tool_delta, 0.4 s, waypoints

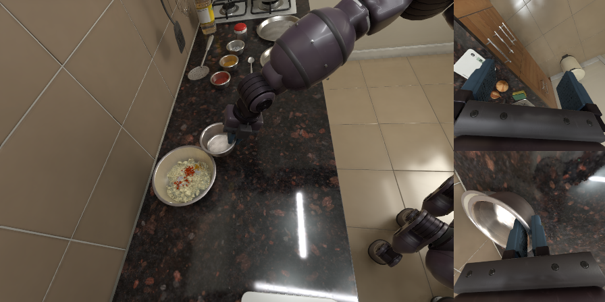R -67 496 351, -43 90 -2, 90 43 6, 11. L 444 258 -151, 0 100 0, 62 0 -78, 94. Camera 619, -15 84 52, 98 17 0

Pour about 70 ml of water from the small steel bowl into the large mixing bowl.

R510585458499505512489
